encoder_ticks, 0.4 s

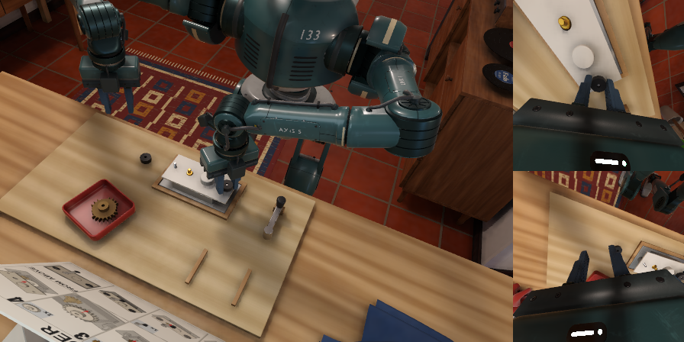R joints 113 67 -99 121 -76 96 -158, 369 -278 134, 0 0 -100, -53 85 0, 37. L joints 106 17 -105 103 103 -77 132, 401 12 59, 0 0 -100, -76 65 0, 25. Torso joints 359. Base. Camera 875 207 737, -62 -17 -77, -39 91 11
3339,2812,919,3425,1188,3142,249,37,3249,2240,855,3216,3215,1172,3552,25,359,0,0,2048

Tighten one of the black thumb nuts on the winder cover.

3339,2812,919,3426,1188,3142,250,37,3214,2250,894,3219,3186,1138,2979,21,359,0,0,2048
